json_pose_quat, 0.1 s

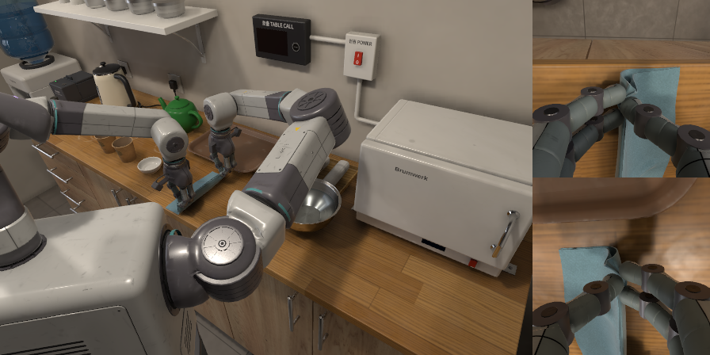R 643 -235 53, 11 11 -99, -71 -69 -15, 0, tips 0 -7 146, 12 7 147, -12 5 147. L 521 -108 54, 11 10 -99, 71 68 15, 0, tips 0 8 145, 12 -4 146, -12 -5 147. Camera -274 -305 727, 78 -6 -62, -14 -99 -8
{"right": {"position": [0.643, -0.235, 0.053], "rotation": [0.071, -0.918, 0.388, -0.028], "gripper": 0.000, "thumb": [0.000, -0.007, 0.146], "index": [0.012, 0.007, 0.147], "middle": [-0.012, 0.005, 0.147]}, "left": {"position": [0.521, -0.108, 0.054], "rotation": [0.029, 0.391, 0.917, 0.069], "gripper": 0.000, "thumb": [0.000, 0.008, 0.145], "index": [0.012, -0.004, 0.146], "middle": [-0.012, -0.005, 0.147]}}

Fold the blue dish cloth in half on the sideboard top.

{"right": {"position": [0.629, -0.249, 0.033], "rotation": [0.070, -0.918, 0.389, -0.027], "thumb": [0.000, 0.001, 0.143], "index": [0.012, 0.001, 0.145], "middle": [-0.012, 0.000, 0.145]}, "left": {"position": [0.506, -0.122, 0.034], "rotation": [0.028, 0.391, 0.917, 0.068], "thumb": [0.000, 0.002, 0.143], "index": [0.012, -0.001, 0.145], "middle": [-0.012, 0.001, 0.145]}}
